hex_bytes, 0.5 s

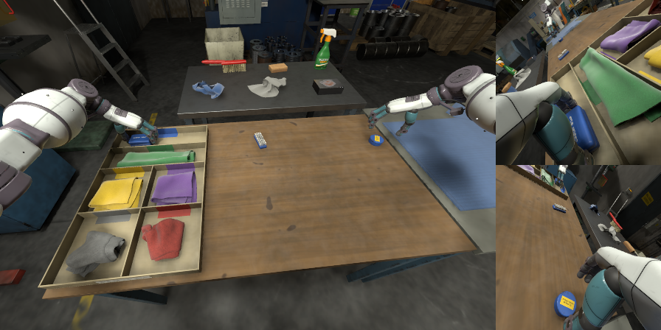R 593 517 631, 4 100 7, -87 0 49, 86, tips 21 5 153, 29 111 155, 5 111 155. L -483 578 625, -1 100 8, -100 0 -10, 87, tips 22 -5 154, 30 -112 155, 6 -112 155. Base. Head -6 50. Camera 1407, 0 77 64, 100 0 0

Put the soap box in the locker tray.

80080080080080080047680080080080080080080080080080180280D80080080064880B8478027FC7D48028007EB7FD800800800800800
